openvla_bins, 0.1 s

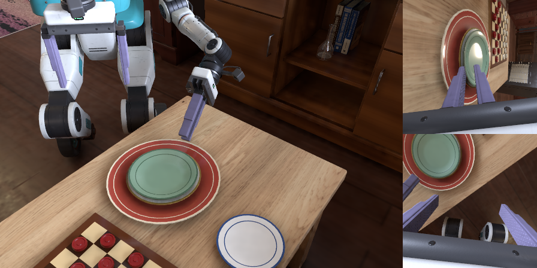R -239 -123 812, -1 76 65, -99 7 -9, 128. L -41 0 946, -34 90 -28, -19 -35 -92, 18. Camera 1115, 1 -76 -65

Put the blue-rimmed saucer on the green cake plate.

128 128 128 128 128 128 255 134 127 123 129 127 127 36
